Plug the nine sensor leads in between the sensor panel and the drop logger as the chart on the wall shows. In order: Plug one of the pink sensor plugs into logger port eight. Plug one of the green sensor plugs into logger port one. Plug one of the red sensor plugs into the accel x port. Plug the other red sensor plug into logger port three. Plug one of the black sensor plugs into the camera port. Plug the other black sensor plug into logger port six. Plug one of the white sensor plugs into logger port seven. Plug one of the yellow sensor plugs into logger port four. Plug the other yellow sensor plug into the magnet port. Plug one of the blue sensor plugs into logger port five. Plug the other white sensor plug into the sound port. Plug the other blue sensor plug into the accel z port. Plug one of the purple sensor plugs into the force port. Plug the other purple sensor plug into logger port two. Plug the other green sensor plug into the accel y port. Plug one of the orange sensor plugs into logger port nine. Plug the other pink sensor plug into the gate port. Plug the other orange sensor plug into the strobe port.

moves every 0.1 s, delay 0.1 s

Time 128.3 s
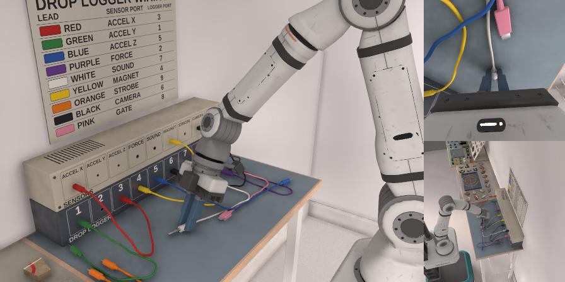C523 R485630433466590474562500422012e564511423

hold
R500488500500502499500
R499473502500504500500
R499453504500507500500
R499441506500510500500
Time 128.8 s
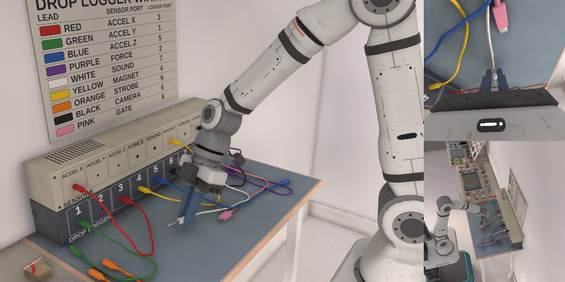C523 R485623433466591475559500419012e568509421

R499437509500514500500
R499441512500518500500
R497453519500524500500
R496465525500530500500
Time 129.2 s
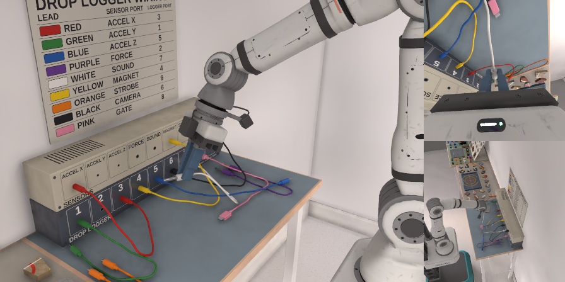C523 R484596439460591485535500406012e585506414

R496477529500535500500
R497483532500538500500
R497486532501539500500
R497488532501538500500
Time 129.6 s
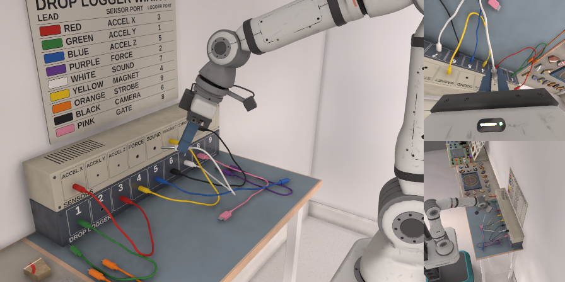C523 R483589450458591504491500400012e588506413

R495497529500534500500
R493508526500528500500
R489521521500520500500
R488530516500513500500
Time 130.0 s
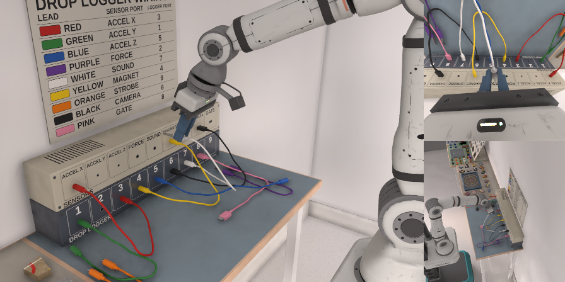C523 R480591462464591523447500415012e582506416

R489532512500508500500
R492526508
R495514504
R498505501
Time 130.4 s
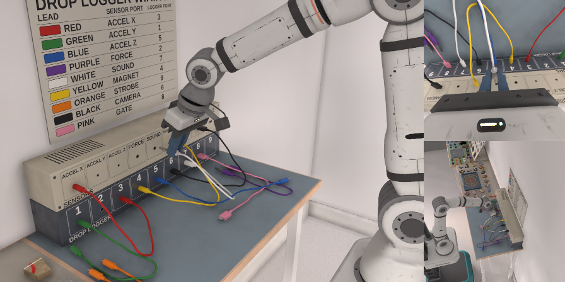C523 R477601466466591525441500419012e574508419

hold
hold
R497499502
R493499504
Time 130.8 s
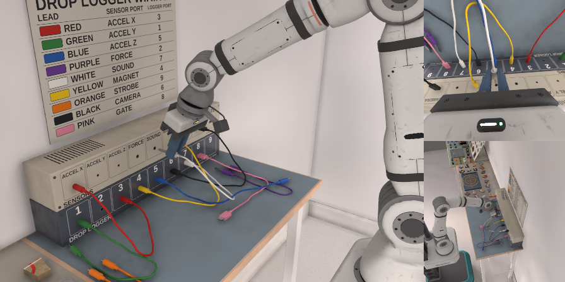C523 R476601466466591525441500419012e573508419

R493500504
R495500503
R497500502
R497500503
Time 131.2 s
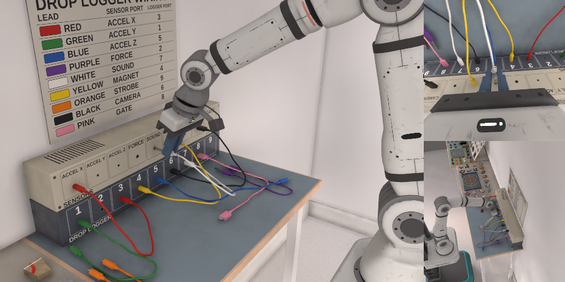C523 R474601467466591525441500419012e572508420

R497500503
R497499502
R498500501
hold
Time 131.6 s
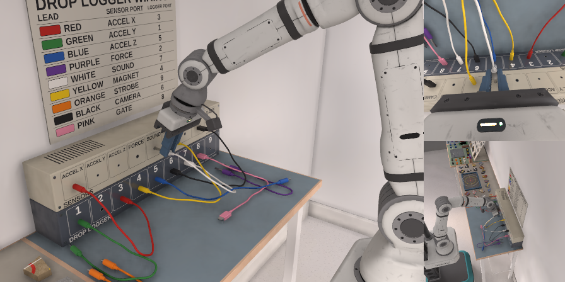C523 R473601468466591525441500419012e570509421

hold
R497500503
R493500505
R492500506
R491500506
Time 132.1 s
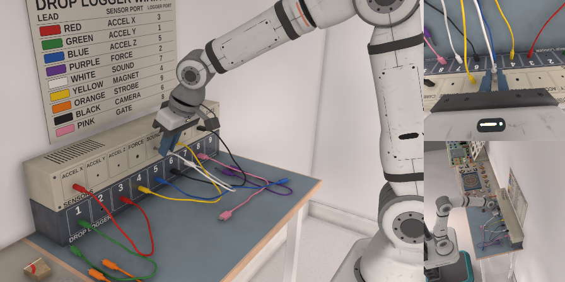C523 R471601469466591525441500419012e568509422

R491500506
R490500507
R488501508
R489501508501500501500
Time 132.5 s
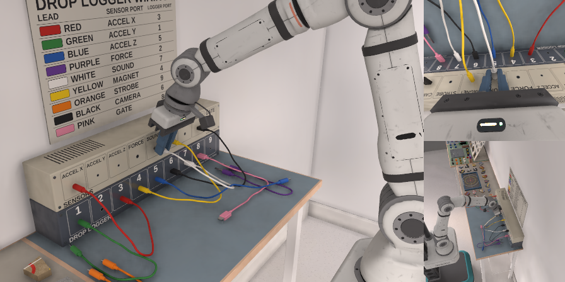C523 R469601471467591524441500419012e565510423

R491501506
R494500504
R497500502
R501500499
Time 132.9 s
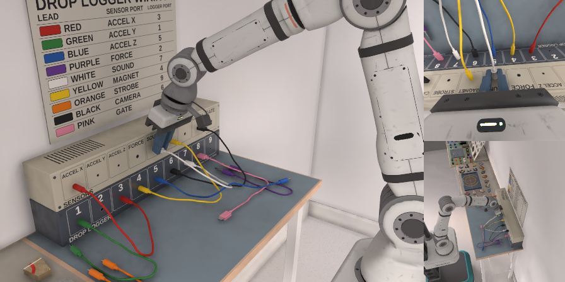C523 R468601472467591525441501419012e565511424

R502500499
hold
hold
R499500501
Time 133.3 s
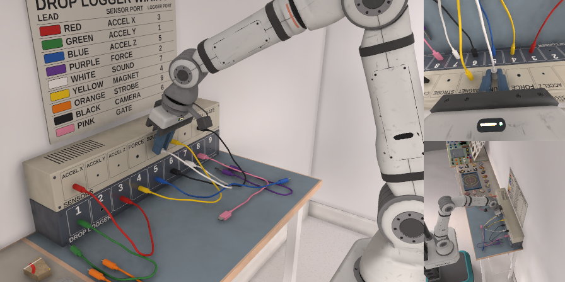C523 R468601472466591525441501419012e566510423

R496501503
R493501505
R491501506
R491501507
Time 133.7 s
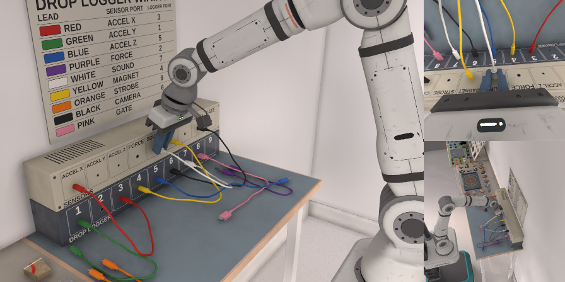C523 R468601472467591525441501419012e565511424

hold
hold
R494502503
R497502501
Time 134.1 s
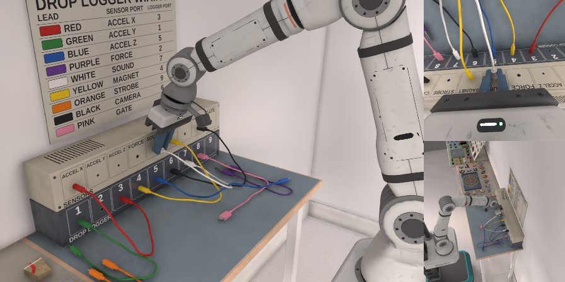C523 R468601472468592524441501419012e564511424

R498502500
hold
hold
R499502500
R500502499
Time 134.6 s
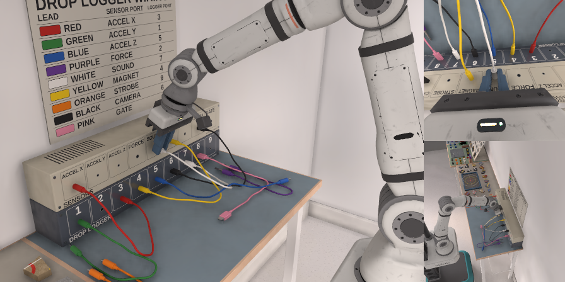C523 R468601472467591525441501419012e565510423

hold
hold
R498501500500500500515
R496501501500500500512
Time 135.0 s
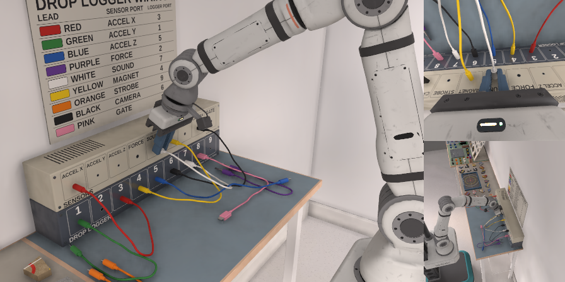C523 R468601472466590526441501419012e565510423

R496501502
hold
hold
hold
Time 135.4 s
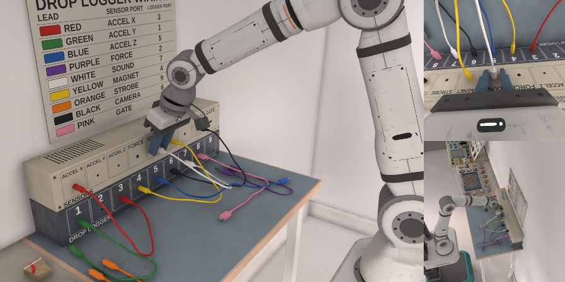C523 R467602472466590526441501419024e565511424

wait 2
R508490495500502500503
R517479489500504500500
R527464481500507500500
R534457477499509499495
